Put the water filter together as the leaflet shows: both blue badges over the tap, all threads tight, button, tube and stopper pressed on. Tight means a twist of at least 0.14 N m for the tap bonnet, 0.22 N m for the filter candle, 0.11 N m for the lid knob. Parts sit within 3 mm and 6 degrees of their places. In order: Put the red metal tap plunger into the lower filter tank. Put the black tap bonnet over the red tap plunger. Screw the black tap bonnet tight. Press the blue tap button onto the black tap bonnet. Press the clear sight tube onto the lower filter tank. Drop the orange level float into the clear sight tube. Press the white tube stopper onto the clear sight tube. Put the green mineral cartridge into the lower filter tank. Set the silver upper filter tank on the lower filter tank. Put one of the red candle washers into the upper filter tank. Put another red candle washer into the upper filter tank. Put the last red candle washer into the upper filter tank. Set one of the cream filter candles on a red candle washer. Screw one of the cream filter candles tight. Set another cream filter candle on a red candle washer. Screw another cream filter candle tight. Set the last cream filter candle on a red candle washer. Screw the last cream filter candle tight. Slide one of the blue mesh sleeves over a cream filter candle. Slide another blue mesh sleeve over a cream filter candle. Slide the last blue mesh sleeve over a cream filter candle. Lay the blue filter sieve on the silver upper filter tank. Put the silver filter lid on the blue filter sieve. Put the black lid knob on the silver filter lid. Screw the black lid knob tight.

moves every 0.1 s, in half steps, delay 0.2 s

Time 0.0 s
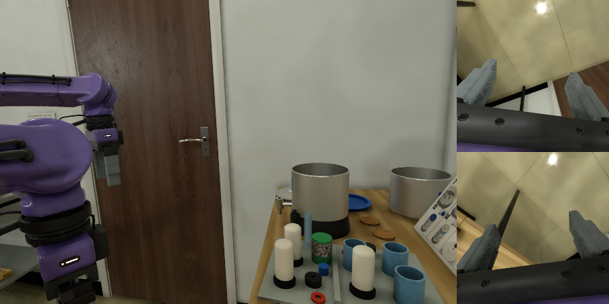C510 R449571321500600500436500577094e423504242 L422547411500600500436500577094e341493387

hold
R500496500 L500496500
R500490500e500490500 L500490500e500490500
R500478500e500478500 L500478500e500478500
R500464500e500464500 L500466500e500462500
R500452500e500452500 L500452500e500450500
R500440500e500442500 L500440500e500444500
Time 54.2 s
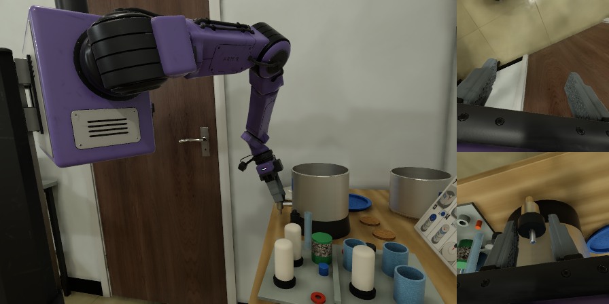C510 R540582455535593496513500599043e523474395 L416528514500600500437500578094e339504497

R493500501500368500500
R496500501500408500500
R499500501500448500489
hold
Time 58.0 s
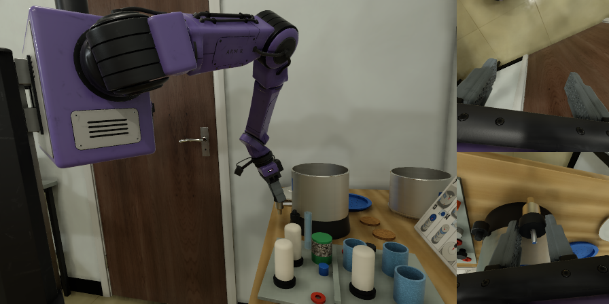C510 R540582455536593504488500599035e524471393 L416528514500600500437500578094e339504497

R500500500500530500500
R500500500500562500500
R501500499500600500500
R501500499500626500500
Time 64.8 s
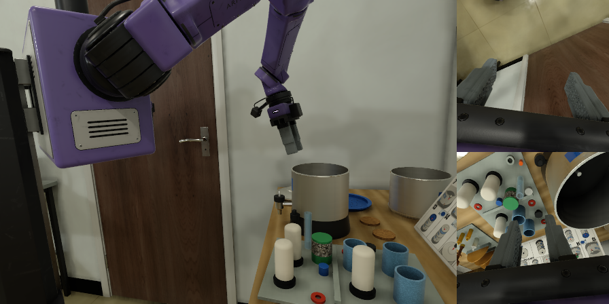C510 R546539419525596489541500591034e528446348 L416528514500600500437500578094e339504497

R505608360500406511500
R505626374498416510500
R501646401497434508500
R502660428497452506500
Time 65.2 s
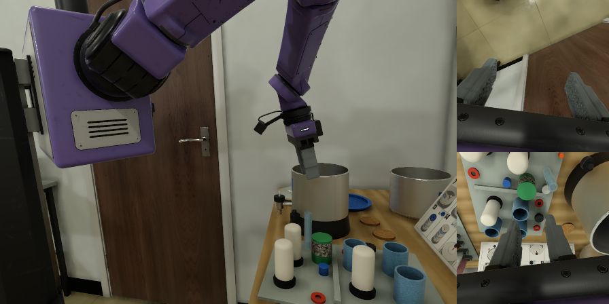C510 R548552396521598502491500600034e526455322 L416528514500600500437500578094e339504497

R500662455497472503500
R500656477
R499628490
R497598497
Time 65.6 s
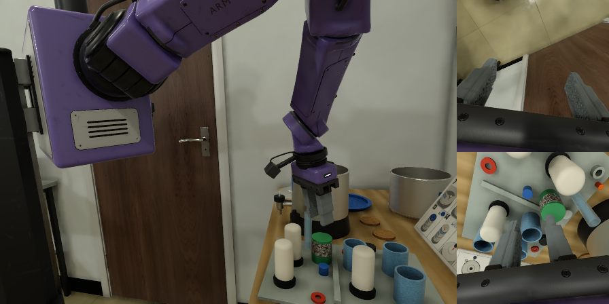C510 R549575385517598506466500594034e530466322 L416528514500600500437500578094e339504497

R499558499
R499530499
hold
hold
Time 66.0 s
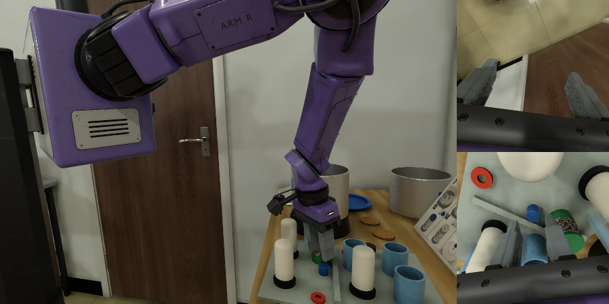C510 R549590384516598506465501594034e534472328 L416528514500600500437500578094e339504497

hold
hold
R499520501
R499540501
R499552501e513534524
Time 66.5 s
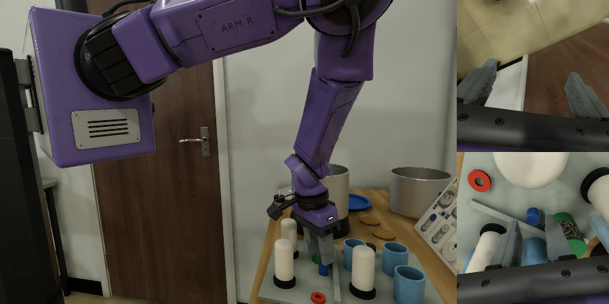C510 R549591384517598506465500594034e534472328 L416528514500600500437500578094e339504497

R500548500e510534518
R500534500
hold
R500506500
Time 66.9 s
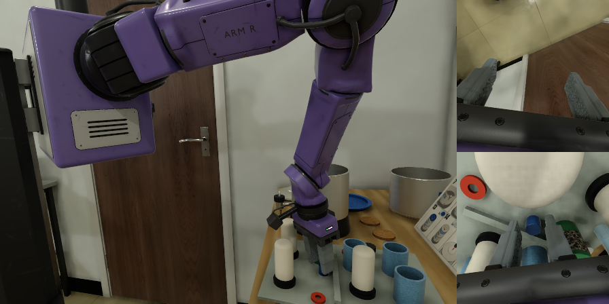C510 R548598384516598506465501594034e535477332 L416528514500600500437500578094e339504497

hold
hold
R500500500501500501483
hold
